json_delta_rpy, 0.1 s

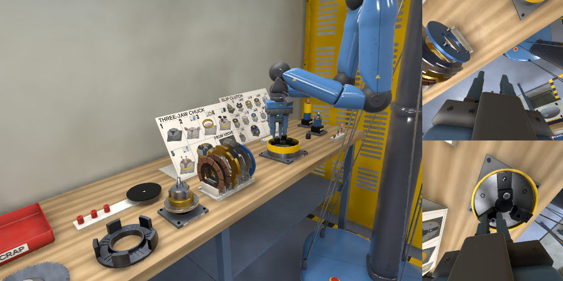R 393 -42 110, 0 0 -100, -98 -19 0, 19. L 340 229 218, 1 0 -100, -93 -36 -1, 38. Base. Camera 166 1216 533, 40 -86 -33, -91 -40 -7

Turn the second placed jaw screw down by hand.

{"right": {"position": {"x": 0.0, "y": 0.6, "z": 0.2}, "rotation": {"roll": 0.0, "pitch": 0.0, "yaw": 12.9}}}
